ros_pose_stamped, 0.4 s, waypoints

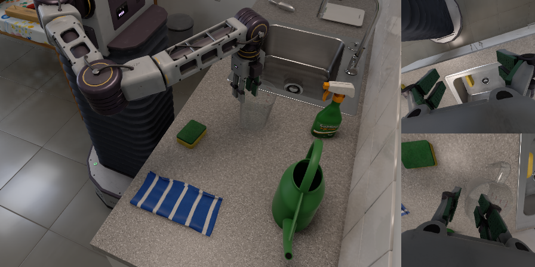R 605 -136 1077, 4 5 -100, 54 84 7, 41. L 348 283 1160, 0 0 -100, 0 100 0, 112. Camera 779 -889 1750, -26 60 -76, 91 41 1
right_pose: {position: {x: 0.6054, y: -0.1356, z: 1.0770}, orientation: {x: 0.284, y: 0.958, z: 0.032, w: 0.012}}
right_gripper: {position: 0.0407}
left_pose: {position: {x: 0.3484, y: 0.2827, z: 1.1598}, orientation: {x: 0.000, y: 1.000, z: 0.002, w: 0.002}}
left_gripper: {position: 0.1120}

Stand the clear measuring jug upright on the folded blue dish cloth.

right_pose: {position: {x: 0.6063, y: -0.1381, z: 1.0373}, orientation: {x: 0.284, y: 0.958, z: 0.033, w: 0.013}}
right_gripper: {position: 0.0408}
left_pose: {position: {x: 0.3487, y: 0.2824, z: 1.1598}, orientation: {x: 0.000, y: 1.000, z: 0.003, w: 0.002}}
